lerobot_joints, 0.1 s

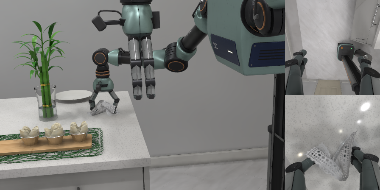R joints 18 45 72 43 -95 1, 477 -554 927, 1 1 -100, 97 -24 1, 60, tips 0 -39 146, 12 38 147, -12 38 147. L joints -6 142 118 -44 63 -71, 411 361 1249, 0 0 -100, 0 -100 0, 126, tips 0 75 145, 12 -74 147, -12 -74 147. Torso joints 812. Camera 485 1097 1415, -10 -96 -25, -99 12 -4
{"right_j1.pos": 18.1, "right_j2.pos": 45.3, "right_j3.pos": 72.0, "right_j4.pos": 43.1, "right_j5.pos": -94.5, "right_j6.pos": 1.3, "right_grip.pos": 48, "right_thumb_x.pos": 0.0, "right_thumb_y.pos": -39.2, "right_thumb_z.pos": 146.0, "right_index_x.pos": 11.5, "right_index_y.pos": 38.1, "right_index_z.pos": 146.9, "right_middle_x.pos": -11.5, "right_middle_y.pos": 37.8, "right_middle_z.pos": 147.0, "left_j1.pos": -6.2, "left_j2.pos": 142.0, "left_j3.pos": 117.6, "left_j4.pos": -43.5, "left_j5.pos": 62.8, "left_j6.pos": -71.3, "left_grip.pos": 100, "left_thumb_x.pos": 0.0, "left_thumb_y.pos": 75.1, "left_thumb_z.pos": 145.4, "left_index_x.pos": 11.5, "left_index_y.pos": -74.1, "left_index_z.pos": 146.5, "left_middle_x.pos": -11.5, "left_middle_y.pos": -74.1, "left_middle_z.pos": 146.5, "t1.pos": 812.3}

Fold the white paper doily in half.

{"right_j1.pos": 18.2, "right_j2.pos": 45.1, "right_j3.pos": 71.8, "right_j4.pos": 43.0, "right_j5.pos": -94.5, "right_j6.pos": 1.2, "right_grip.pos": 75, "right_thumb_x.pos": 0.0, "right_thumb_y.pos": -58.2, "right_thumb_z.pos": 145.0, "right_index_x.pos": 11.5, "right_index_y.pos": 53.8, "right_index_z.pos": 146.1, "right_middle_x.pos": -11.5, "right_middle_y.pos": 56.8, "right_middle_z.pos": 146.0, "left_j1.pos": -6.2, "left_j2.pos": 142.1, "left_j3.pos": 117.5, "left_j4.pos": -43.4, "left_j5.pos": 62.7, "left_j6.pos": -71.4, "left_grip.pos": 100, "left_thumb_x.pos": 0.0, "left_thumb_y.pos": 75.2, "left_thumb_z.pos": 145.4, "left_index_x.pos": 11.5, "left_index_y.pos": -74.1, "left_index_z.pos": 146.5, "left_middle_x.pos": -11.5, "left_middle_y.pos": -74.1, "left_middle_z.pos": 146.5, "t1.pos": 812.2}
